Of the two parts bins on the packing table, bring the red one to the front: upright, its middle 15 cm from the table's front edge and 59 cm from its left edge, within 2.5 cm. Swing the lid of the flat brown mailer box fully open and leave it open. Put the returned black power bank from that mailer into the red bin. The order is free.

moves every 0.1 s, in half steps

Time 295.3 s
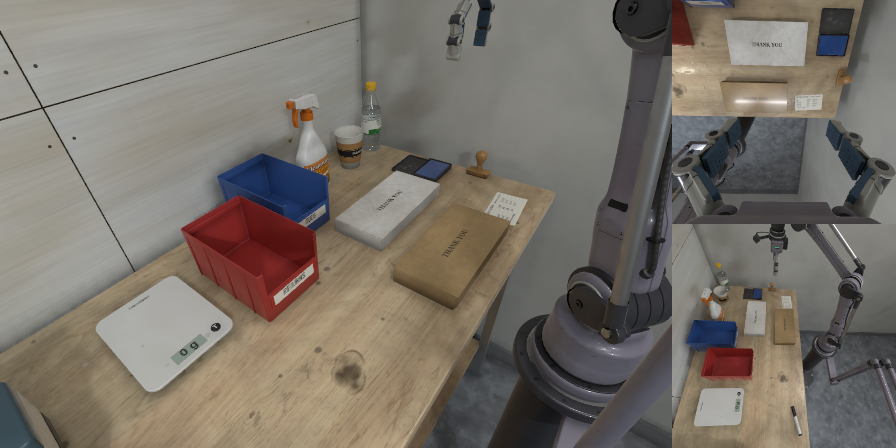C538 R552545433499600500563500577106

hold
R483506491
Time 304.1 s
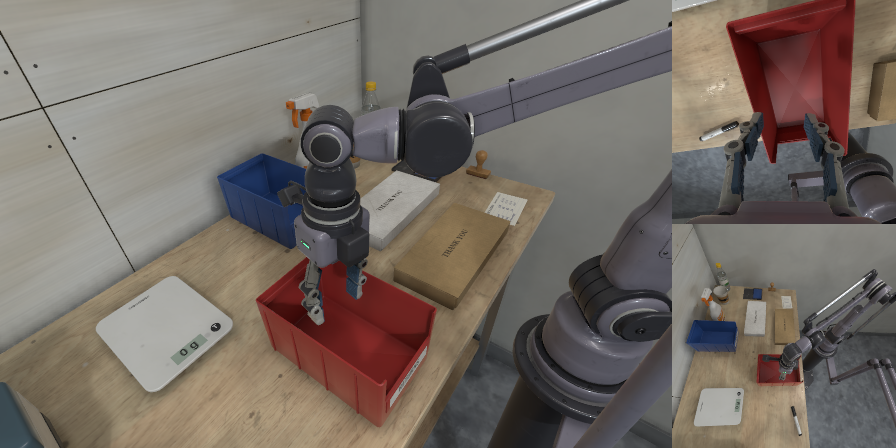C538 R489598335495600500580504560058

R554502546501536506500
R554502546501534506510
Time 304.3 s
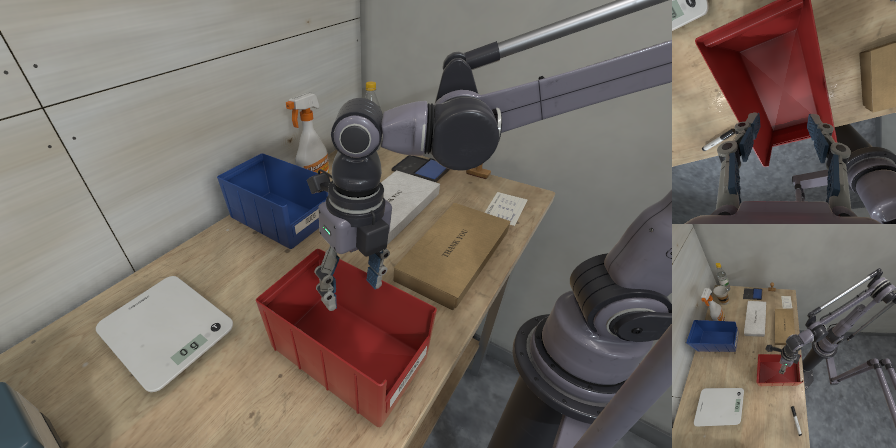C538 R495598340493600500587506549067

R554502546501534506500
R554504544501534506509
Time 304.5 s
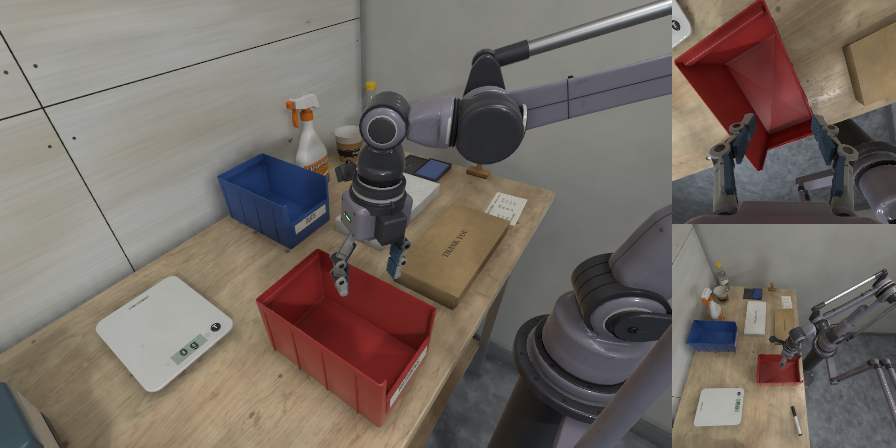C538 R501599345491600501593508537076

R554504544501534506500
R556502545501536506509
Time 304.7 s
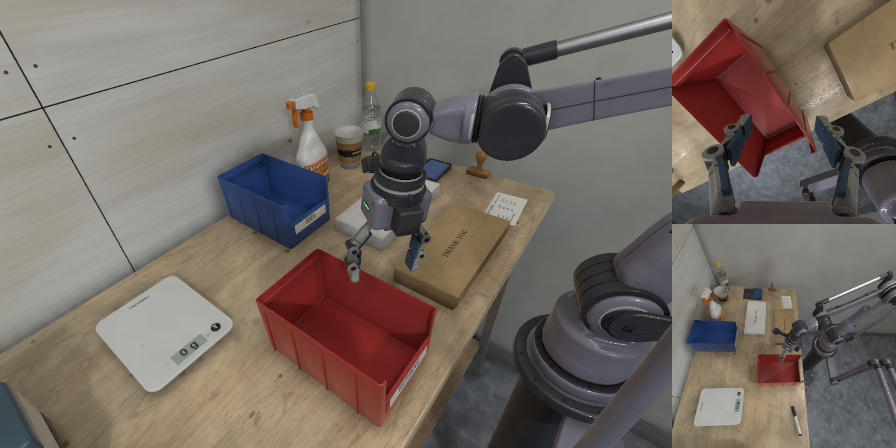C538 R507599350488599502596511524084

R554502546501536506500
R554504546501534506508
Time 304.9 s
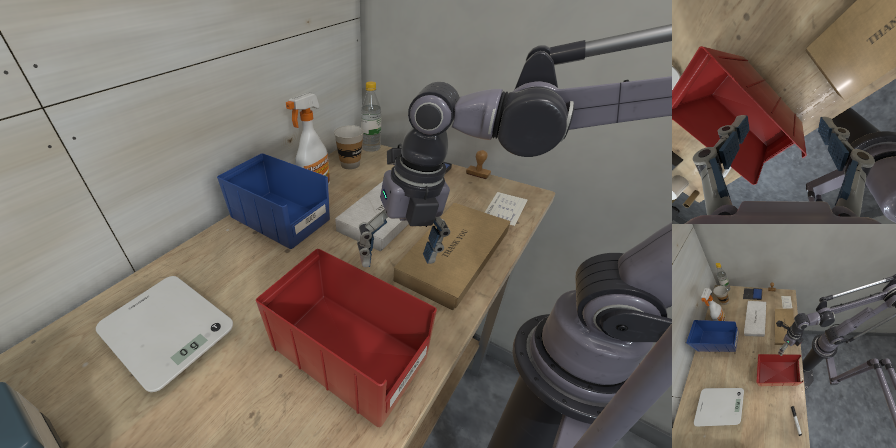C538 R513599355486599504599513510093

R556510545501534506500
R558514547501534506500
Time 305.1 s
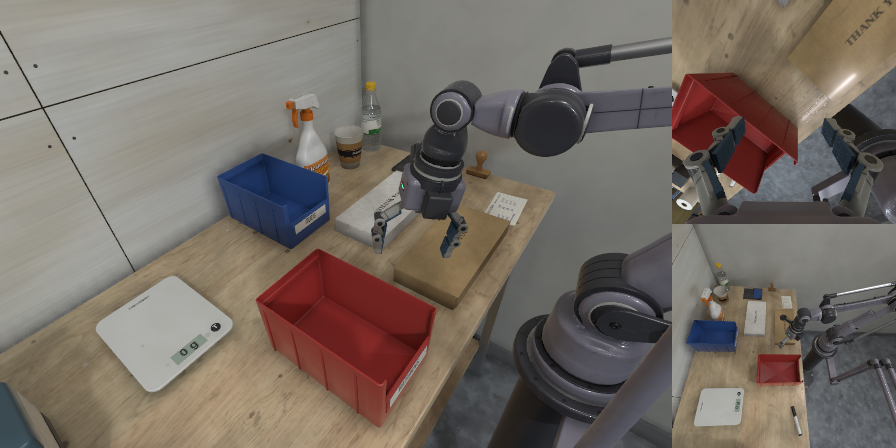C538 R519601360484599506599516497097

R561520551501534506500
R563526551500534504509
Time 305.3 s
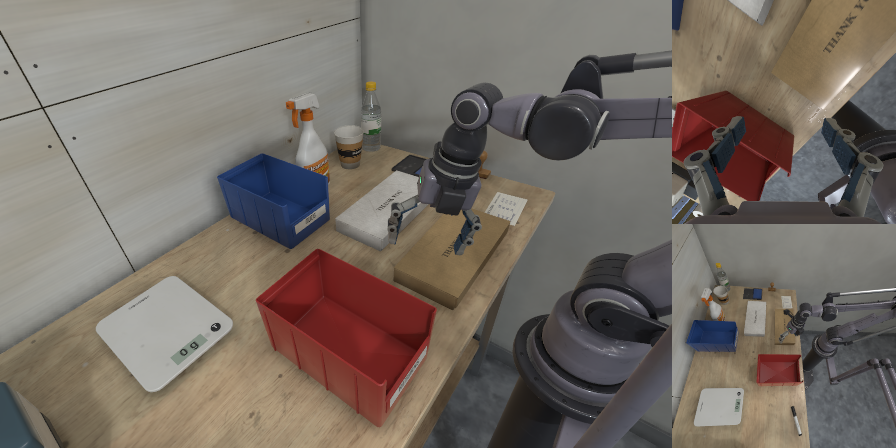C538 R526603366482598507597519484100

R565532553500536504500
R565536555501536506500
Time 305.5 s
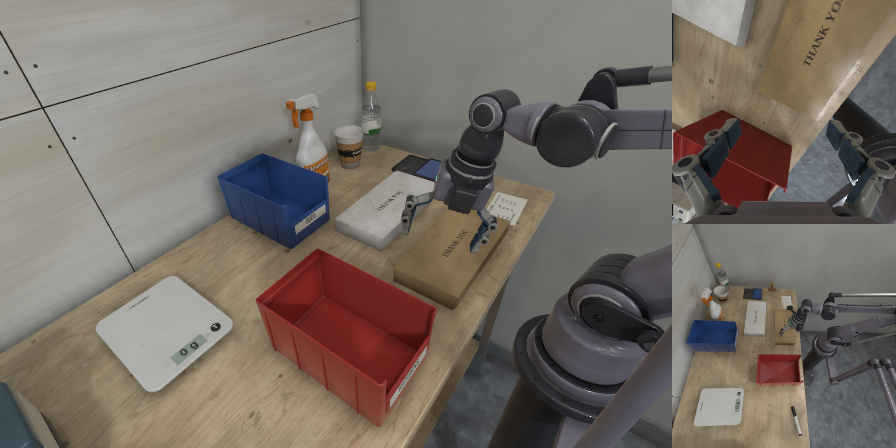C538 R533607372481598509593521471106

R567538556501534506500
R567538556500534504500
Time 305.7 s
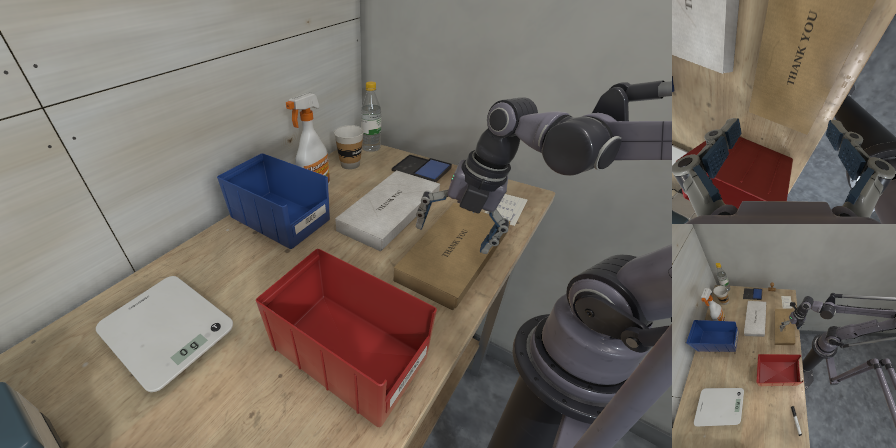C538 R541611378480597512588523459106

R567538556500534504500
R565540553500534504500
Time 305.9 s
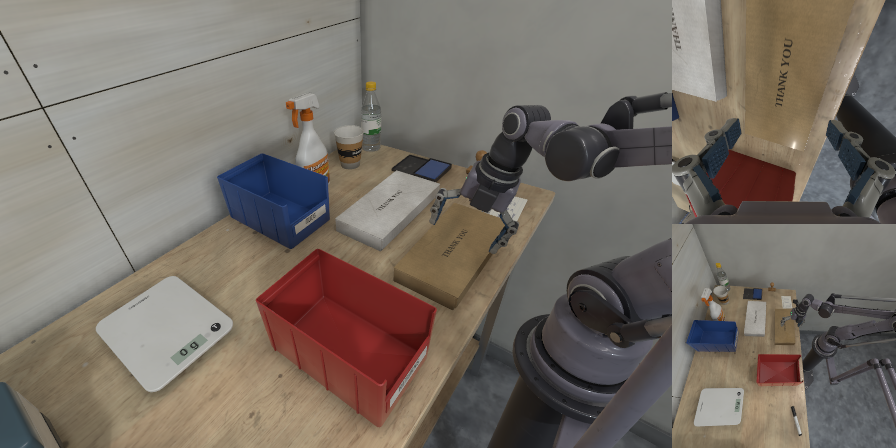C538 R548615384479597514581525447106

R550548542500526502500
R532552527500516500500
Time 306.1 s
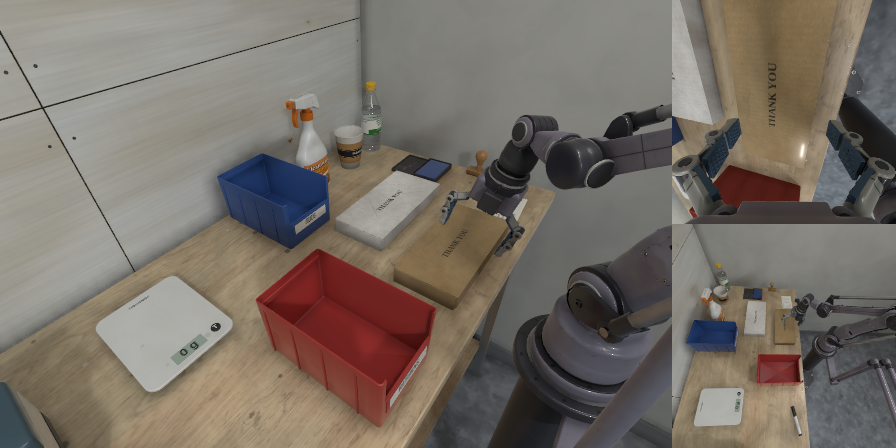C538 R553621388479597516576526440106

R517536515500508500500
R506516505
